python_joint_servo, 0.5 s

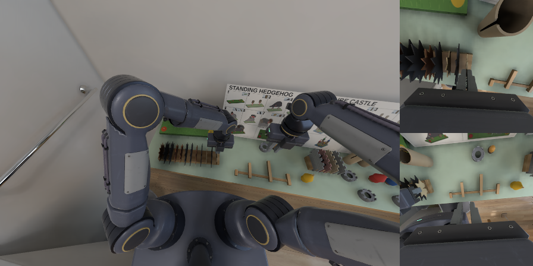R joints -20 -12 -18 119 -24 75 21, 294 -284 225, 0 1 -100, -19 -98 0, 16. L joints -44 46 3 99 -20 52 56, 355 -90 93, 0 0 -100, -9 -100 0, 2. Torso joints 479. Base. Head 0 54. Camera 45 -2 682, 58 0 -81, 0 -100 0
right.servo_j([-0.358, -0.202, -0.310, 2.078, -0.423, 1.301, 0.369])
right.gripper.move(0.016)
left.servo_j([-0.771, 0.796, 0.044, 1.732, -0.354, 0.902, 0.979])
left.gripper.move(0.002)
torso.move(0.479)
base.move(0.000, 0.000, 0.000)
head.move(-0.002, 0.951)

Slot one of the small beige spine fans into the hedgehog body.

right.servo_j([-0.358, -0.201, -0.311, 2.078, -0.423, 1.301, 0.369])
left.servo_j([-0.741, 0.599, 0.092, 1.600, -0.270, 1.182, 0.868])
left.gripper.move(0.000)
head.move(-0.003, 0.950)
